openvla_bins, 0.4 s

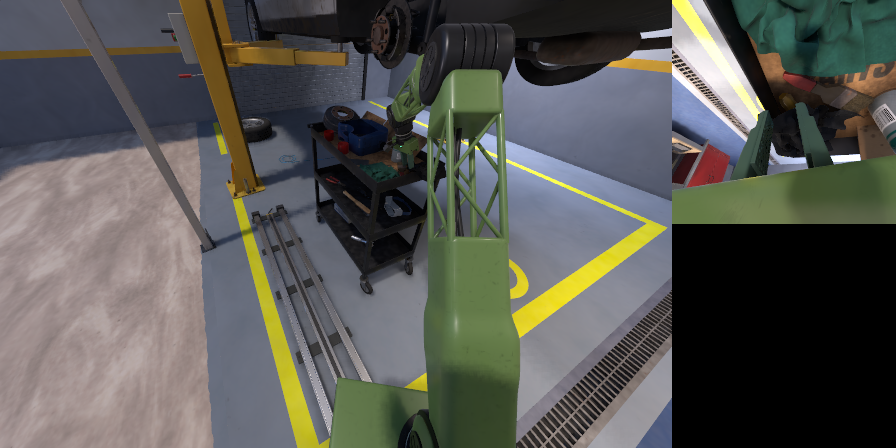R 328 -262 1016, 33 67 66, -44 -51 74, 31. Base. Head 8 42. Camera 1343, 0 -74 -67

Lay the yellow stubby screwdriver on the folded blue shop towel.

129 129 132 129 135 129 76 128 128 128 128 128
